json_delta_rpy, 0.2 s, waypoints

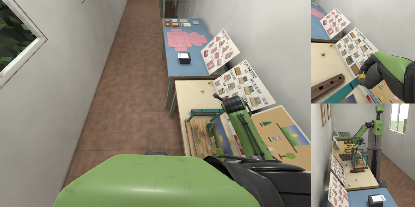R 432 -425 1053, 8 -13 -99, 54 -83 16, 13, tips 14 32 124, 24 57 125, 5 62 125, -10 43 55. Base. Camera 117 2 1612, 51 2 -86, 3 -100 0

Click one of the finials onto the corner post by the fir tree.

{"arm": {"position": {"x": 0.0, "y": 0.7, "z": -4.2}, "rotation": {"roll": -0.1, "pitch": 0.0, "yaw": 0.0}, "grip": 0.00, "thumb": {"thumb_x": 2.8, "thumb_y": 27.1, "thumb_z": -11.0}, "index": {"index_x": -2.7, "index_y": -13.7, "index_z": -5.5}, "middle": {"middle_x": 0.0, "middle_y": -15.9, "middle_z": -7.9}, "ring": {"ring_x": 0.0, "ring_y": 0.0, "ring_z": -0.1}}}
